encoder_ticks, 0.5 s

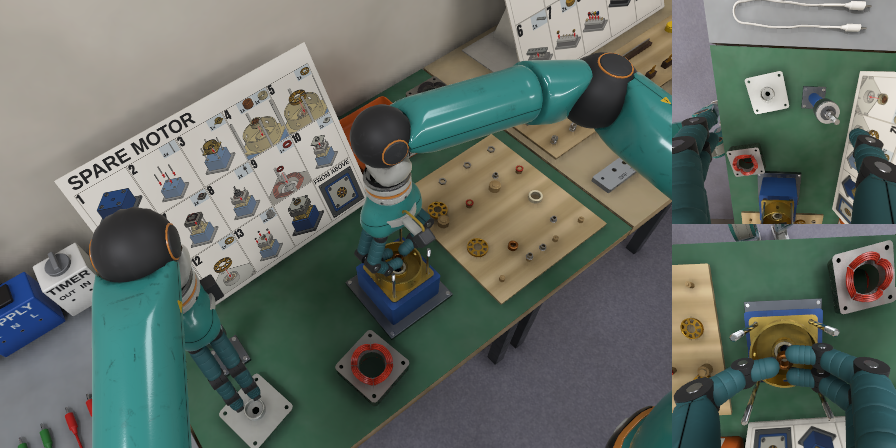R joints 121 46 -69 84 105 -99 -9, 523 -48 98, -12 4 -99, 24 97 1, 5, tips 0 -13 130, 12 9 131, -12 9 131. L joints 127 63 -73 73 -78 105 26, 597 223 172, -1 0 -100, 97 -26 -1, 126, tips 0 75 146, 12 -74 147, -12 -74 146. Torso joints 357. Base. Camera 277 262 778, 44 -36 -82, -75 -65 -11
3422,2576,1262,3008,3237,919,1940,5,0,-13,130,12,9,131,-12,9,131,3492,2761,1213,2880,1162,3240,2345,126,0,75,146,12,-74,147,-12,-74,146,357,0,0,2048

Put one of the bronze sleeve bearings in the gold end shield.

3426,2585,1249,3071,3183,943,1984,0,0,-9,128,12,6,129,-12,8,131,3492,2760,1213,2878,1161,3240,2344,126,0,75,146,12,-74,147,-12,-74,147,357,0,0,2048
